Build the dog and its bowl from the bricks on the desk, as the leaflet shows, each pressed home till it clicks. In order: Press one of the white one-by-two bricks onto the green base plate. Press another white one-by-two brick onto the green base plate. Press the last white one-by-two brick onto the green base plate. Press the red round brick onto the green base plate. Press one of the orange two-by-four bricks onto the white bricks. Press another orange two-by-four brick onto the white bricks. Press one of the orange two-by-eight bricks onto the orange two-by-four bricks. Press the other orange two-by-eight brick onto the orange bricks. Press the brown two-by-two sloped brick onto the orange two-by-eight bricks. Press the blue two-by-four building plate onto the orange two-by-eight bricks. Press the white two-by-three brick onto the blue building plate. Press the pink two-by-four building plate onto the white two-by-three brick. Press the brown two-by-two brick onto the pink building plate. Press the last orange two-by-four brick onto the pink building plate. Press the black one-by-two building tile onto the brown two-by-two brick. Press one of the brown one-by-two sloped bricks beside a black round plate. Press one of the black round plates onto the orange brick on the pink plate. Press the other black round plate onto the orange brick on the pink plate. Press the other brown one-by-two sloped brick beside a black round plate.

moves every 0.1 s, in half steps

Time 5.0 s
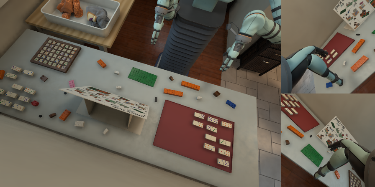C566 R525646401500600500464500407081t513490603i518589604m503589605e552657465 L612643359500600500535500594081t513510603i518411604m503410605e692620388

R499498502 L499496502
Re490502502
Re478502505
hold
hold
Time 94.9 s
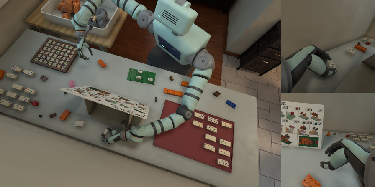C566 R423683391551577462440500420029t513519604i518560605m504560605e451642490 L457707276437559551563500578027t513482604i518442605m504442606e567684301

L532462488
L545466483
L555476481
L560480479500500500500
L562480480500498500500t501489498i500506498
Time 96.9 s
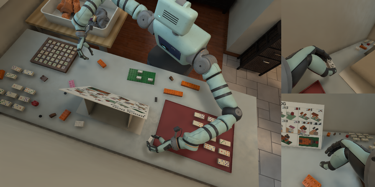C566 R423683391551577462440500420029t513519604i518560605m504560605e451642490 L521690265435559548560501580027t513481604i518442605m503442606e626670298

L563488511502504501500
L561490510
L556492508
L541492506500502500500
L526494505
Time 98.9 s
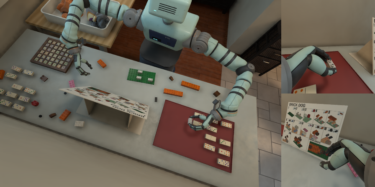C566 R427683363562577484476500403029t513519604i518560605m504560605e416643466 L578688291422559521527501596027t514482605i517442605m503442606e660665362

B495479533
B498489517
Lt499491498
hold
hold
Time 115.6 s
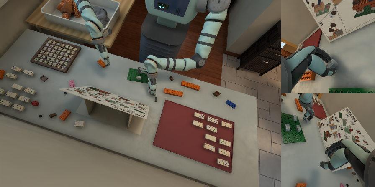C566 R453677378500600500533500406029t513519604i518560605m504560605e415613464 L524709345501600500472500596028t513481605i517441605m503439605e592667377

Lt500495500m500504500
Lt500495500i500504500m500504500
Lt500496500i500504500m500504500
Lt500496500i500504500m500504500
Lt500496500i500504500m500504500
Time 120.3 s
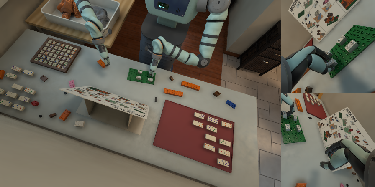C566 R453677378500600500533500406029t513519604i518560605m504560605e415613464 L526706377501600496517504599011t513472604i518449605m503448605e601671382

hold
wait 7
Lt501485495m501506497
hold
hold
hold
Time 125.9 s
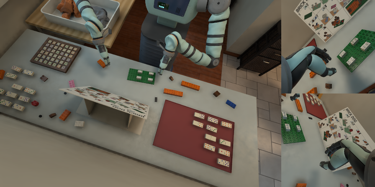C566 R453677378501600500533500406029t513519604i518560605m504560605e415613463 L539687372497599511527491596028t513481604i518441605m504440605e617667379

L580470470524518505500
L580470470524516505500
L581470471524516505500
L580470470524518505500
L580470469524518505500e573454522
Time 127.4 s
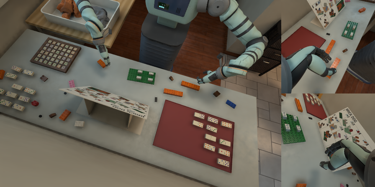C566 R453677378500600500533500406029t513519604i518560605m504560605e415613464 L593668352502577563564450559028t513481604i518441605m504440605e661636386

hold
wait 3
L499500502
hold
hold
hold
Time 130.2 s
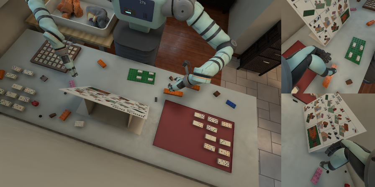C566 R409677358500600500538500407029t513519604i518560605m504560605e367613442 L549668340499577563561450562028t513481604i518441605m504440605e616636377

hold
hold
R499506502e499512497 L499504502e507482494
R499522502e497532497 L499520502e516462490
R500538500e495550496 L500536500e517464488
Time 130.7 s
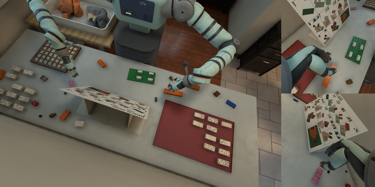C566 R409680359500600500538500407029t513519604i518560605m504560605e367616442 L550670340499577563561450562028t513481604i518441605m504440605e618632377

R500548500501500498500e494556493 L500548500502500501500e510478487
R500554500e494558493 L500552500e506492487
R501548503500500500500e494554495 L502548501e505502489
R501540503e494548495 L501540503e502504490
R501532503e493544497 L502534505e502502492
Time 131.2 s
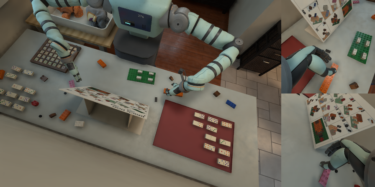C566 R409694358501600501537500407029t513519604i518560605m504560605e365630441 L550685339499577564561449561028t513481604i518441605m504440605e620630374

R501520503e492536498 L500522504e499496493
R501504503497500501500 L501506503497500501500
L501494503
R500494504
hold
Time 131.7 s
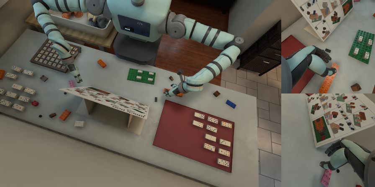C566 R409697359500600499537499407029t513519604i518560605m504560605e364634442 L550687340499578563561451562028t513481604i518441605m504440605e620627374

hold
R490500498500504500500t500498500i500502500m500502500
R476498495500510500500t500492500i500508500m500508500
R457496493500518500500t500491500i500510500m500509500
R439494490500526500500i500507500m500507500
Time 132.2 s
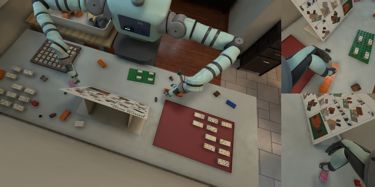C566 R404697357501600500530500405041t513513604i518566606m504566605e364633443 L550687340499577563561450562028t513481604i518441605m504440605e620628373

R428494485502530501500t500496500
R424496483502532501500
R424494483500532500500
R423494480499534502500
R425496477499534502500
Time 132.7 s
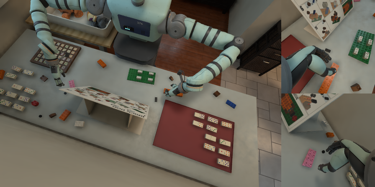C566 R383696352501600501500501400048t513509604i518569605m504569605e364631444 L550687340499577563561450562028t513481604i518441605m504440605e620628373

R426500469499532502500
R431504453499532502500
R435508440499530502500
R436510433499530502500
R437510432499530502500
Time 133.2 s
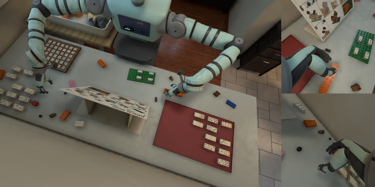C566 R366698341501600501474501403048t513509604i518569605m504569605e365639433 L550687340499577563561450562028t513481604i518441605m504440605e620628373

R439510432499530502500
R440508435498530504500
R442508438498530504500
R447506443498528504500
R462504458498520504500
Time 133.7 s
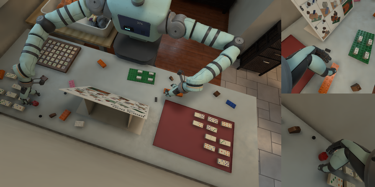C566 R347701321501600501446501416048t513509604i518569605m504569605e372648413 L550687340499577563561450562028t513481604i518441605m504440605e620628373

R477502474499512502500
hold
hold
R501496503
R499496502499500502500
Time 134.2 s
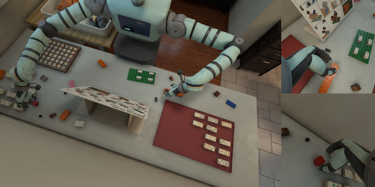C566 R344702318501600501441501419048t513509604i518569605m504569605e374649408 L550687340499577563561450562028t513481604i518441605m504440605e620628374

hold
hold
hold
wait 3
R503502503
R505510504
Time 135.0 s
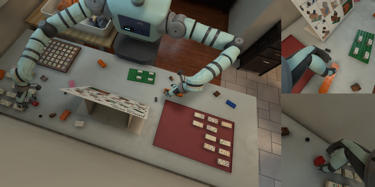C566 R344702318500600500441501419048t513509604i518569605m504569605e374649408 L550687340499577563561450562028t513481604i518441605m504440605e620628373

R505522504
R506528507497498501500
R506524507
R504514506
R503504503
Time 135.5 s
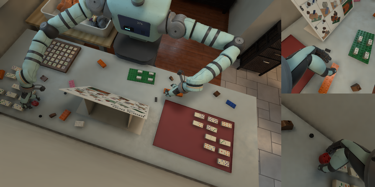C566 R345709319500600499442499419048t513509604i518569605m504569605e375652410 L550687340499577563561450562028t513481604i518441605m504440605e620628373

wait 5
R499496502
hold
hold
Rt500504500i500497500m500497500
Rt500506500i500495500m500495500
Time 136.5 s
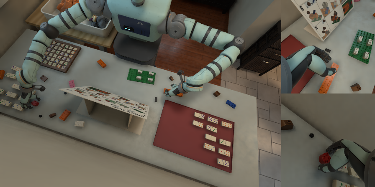C566 R344709319500600499442499418048t513509604i518569605m504569605e375652409 L550687340499577563561450562028t513481604i518441605m504440605e620628373

Rt500506500i500495500m500495500
Rt500505500i500495500m500495500
Rt500504500i500495500m500495500
Rt500504500i500494500m500495500
Rt500504500i500494500m500495500
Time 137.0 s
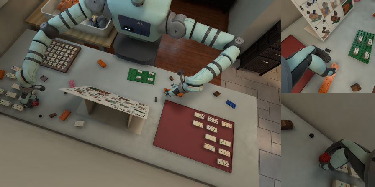C566 R344709319500600499442499418031t513517604i518560606m504561605e375652409 L550687340499577563561450562028t513481604i518441605m504440605e620628373

Rt500504500i500494500m500495500
Rt500499500i500499500m500495500
Rt500503499i500497499m500500499
Rt501510498i500493498m500499499
Rt501517496i500490497m500497498
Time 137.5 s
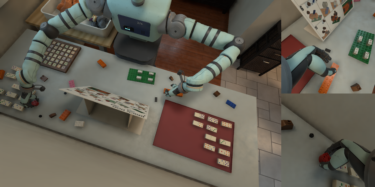C566 R344709319500600499442499418028t513517604i518557605m504558605e375652409 L550687340499577563561450562028t513481604i518441605m504440605e620628373

Rt501515497m500496499
Rt501515497
Ri499490498m500495499
Ri499490497
Rt502515496i499489497
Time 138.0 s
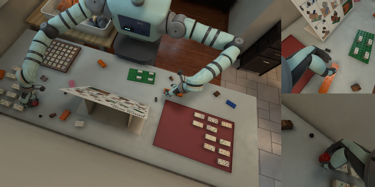C566 R344709319500600499442499418025t513519604i518557606m503557605e375652409 L550687340499577563561450562028t513481604i518441605m504440605e620628373

Rt502516496
hold
R501488503i499489497
R501474503
R501450503
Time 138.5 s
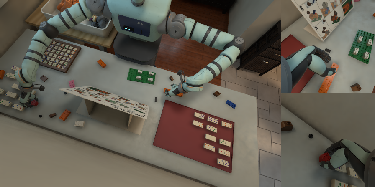C566 R344706319500600499442499418025t513519604i518557605m503557605e374651410 L550687340499577563561450562028t513481604i518441605m504440605e620628373

R501428503
R507426508500494500500
R516438514501488498500
R529460522501480498500
R541482530500474500500
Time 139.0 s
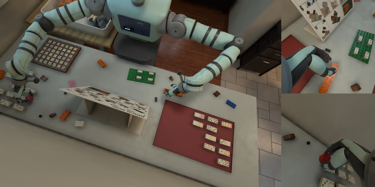C566 R348691321500600500449500414025t513519604i518557605m503557605e370644415 L550687340499577563561450562028t513481604i518441605m504440605e620628373

R545492536500470500500
R547492537501468498500
R550494536501468498500
R550494536501468498500e490484533
R547494537501468498500
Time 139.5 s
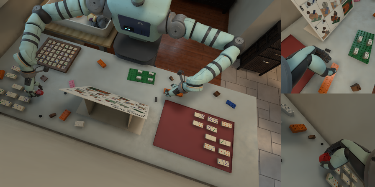C566 R361689330499600499476499403025t513519604i518557605m503557605e366640427 L550687340499577563561450562028t513481604i518441605m504440605e620628373

R547494537501468498500
R547494537501468498500
R547494537501468498500
R547492537501468498500
R545492536501468498500
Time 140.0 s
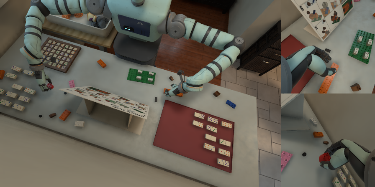C566 R373688340500600499506500400025t513519604i518557605m503557605e364636436 L550687340499577563561450562028t513481604i518441605m504440605e620628373

R546494534501468498500
R546494534501468498500
R548494535501468498500
R548494535500468500500
R547494537500468500500
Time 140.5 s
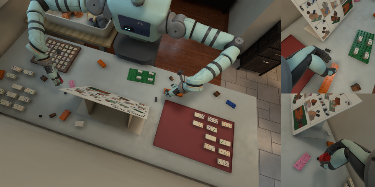C566 R386687349499600499536500407025t513519604i518557605m503557605e364633442 L550687340499577563561450562028t513481604i518441605m504440605e620628373

R545494536501470498500
R545494536501470498500
R545494536501468498500
R548494535501468498500
R549494533501468498500
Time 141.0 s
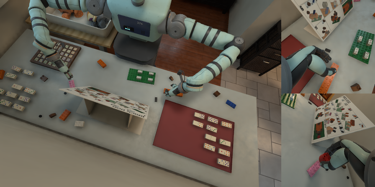C566 R399686358500600500561500421025t513519604i518557605m503557605e364631445 L550687340499577563561450562028t513481604i518441605m504440605e620628373

R559498529500470500500
R572502524500470500500
R583504520501472498500
R587504518503472499500
R588504518503472499500
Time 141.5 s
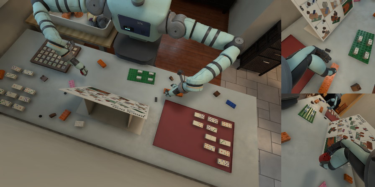C566 R419687364500600500581500441025t513519604i518557605m503557605e364636439 L550687340499577563561450562028t513481604i518441605m504440605e620628373

R586504519501472498500
R585506521498472499500
R585508521500474500500
R586506519501474498500
R587504518501472498500
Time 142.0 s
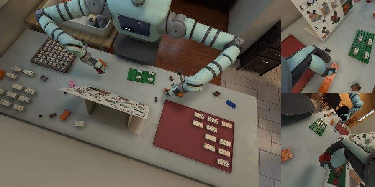C566 R443689369500600501593500464025t513519604i518557605m503557605e368647424 L550687340499577563561450562028t513481604i518441605m504440605e620628373

R588504518500472500500
R588504518500472500500
R586504519501472498500
R586504519501474498500
R586506519499474497500
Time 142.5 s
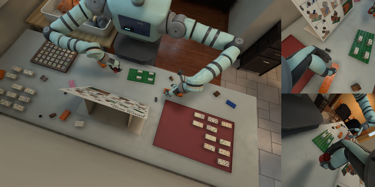C566 R465691373499600501599501487025t513519604i518557605m503557605e379656403 L550688340499577563561450562028t513481604i518441605m504440605e620628373

R586506519499472497500
R584508519500474500500
R576514517500476500500
R548536511501484498500
R519554506499494497500
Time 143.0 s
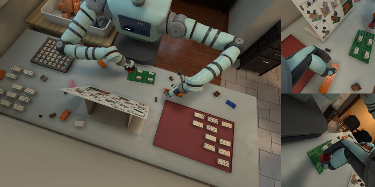C566 R488697377499600502599501512025t513519604i518557605m503557605e396663389 L550688340499577563561450562028t513481604i518441605m504440605e620628373

R502548505
R498532504
R499514502
hold
hold
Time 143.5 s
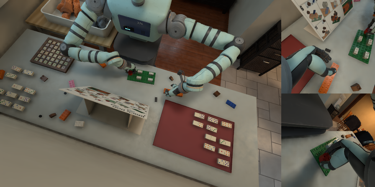C566 R489705377500600501599500513025t513519604i518557605m503557605e397669392 L550688340499577563561450562028t513481604i518441605m504440605e620628373

hold
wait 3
R497498501
hold
hold
Rt500516496m501495498
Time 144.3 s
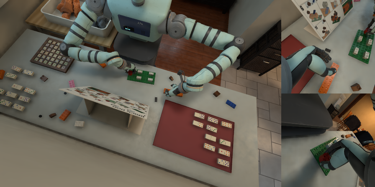C566 R488705377500600501599500513025t513519604i518557605m503557605e397669392 L550688340499577563561450562028t513481604i518441605m504440605e620628373

hold
hold
hold
hold
R498498504
R500500504
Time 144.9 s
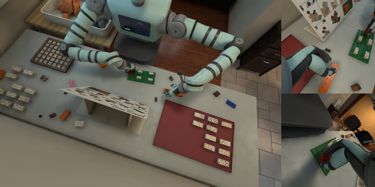C566 R488705377500600501599500513025t512519604i518557605m504557605e397669392 L550688340499577563561450562028t513481604i518441605m504440605e620628373

Rt502516496
R500500504
hold
R501498503
hold
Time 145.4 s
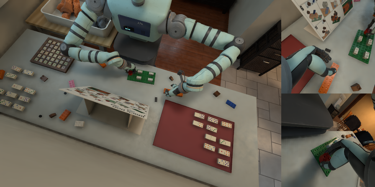C566 R489706377500600501599500513025t512519604i518557605m504557605e397669392 L550688340499577563561450562028t513481604i518441605m504440605e620628373

hold
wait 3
Rt503516496
hold
hold
R499498502503500499500
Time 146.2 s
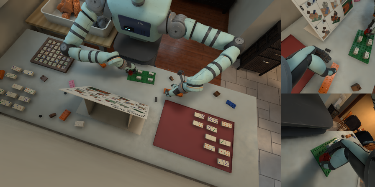C566 R489706377500600501599500513025t513519604i518557605m504557605e397669392 L550688340499577563561450562028t513481604i518441605m504440605e620628373

hold
R499498502500502500500
hold
hold
R499500502
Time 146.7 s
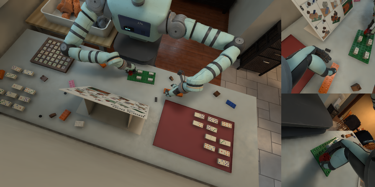C566 R489706377500600502599500512025t513519604i518557605m504557605e397669392 L550688340499577563561450562028t513481604i518441605m504440605e620628373

hold
R498500504
R498502504
R499502502
R499502502
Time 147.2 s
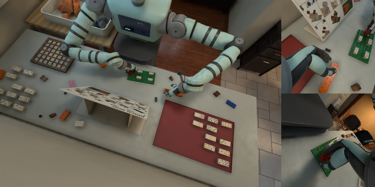C566 R489706377500600502599500512025t513519604i518556605m504557605e397670392 L550688340499577563561450562028t513481604i518441605m504440605e620628373

R499504502
hold
R497506501
hold
R499506502
R499508502
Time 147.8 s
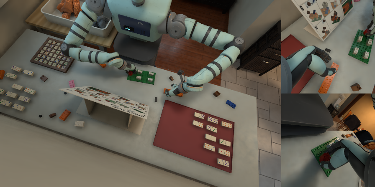C566 R489707377500600502599500512025t513519604i518556605m504557604e397670393 L550688340499577563561450562028t513481604i518441605m504440605e620628373

hold
R499506502
R499508502
hold
R497508501
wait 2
R497508501500500500500
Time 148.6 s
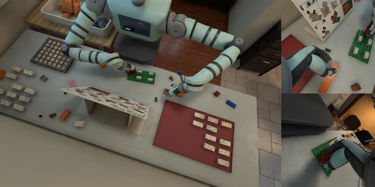C566 R489708377501600502599499512025t513519604i518556605m504557604e397670393 L550688340499577563561450562028t513481604i518441605m504440605e620628373

hold
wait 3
R499502502t501510498i499494499m500498500
R499498502t500502500i500499500m500499500
R499498502t500499500i500501500m500501500e501506503
R497498501t500499500i500501500m500501500
